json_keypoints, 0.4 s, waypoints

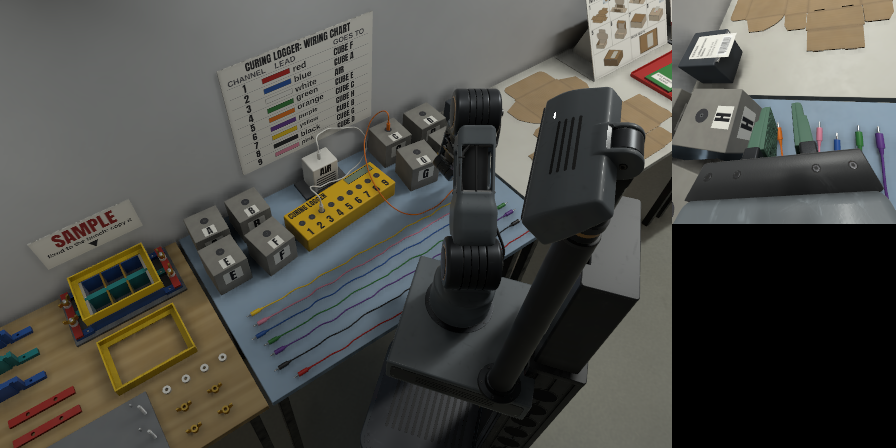R 107 -519 125, -34 -80 -50, -91 41 -4, 21. Base. Camera 79 667 1242, 24 -57 -78, -94 -34 -4
{"arm": {"points": [147.6, -423.7, 185.4, 125.5, -527.7, 125.9, 87.9, -510.6, 124.4]}, "base": [0.0, 0.0, 0.000]}

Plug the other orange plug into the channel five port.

{"arm": {"points": [172.0, -439.1, 92.9, 154.2, -543.5, 32.8, 115.6, -528.7, 32.8]}, "base": [0.3, 0.0, 0.000]}
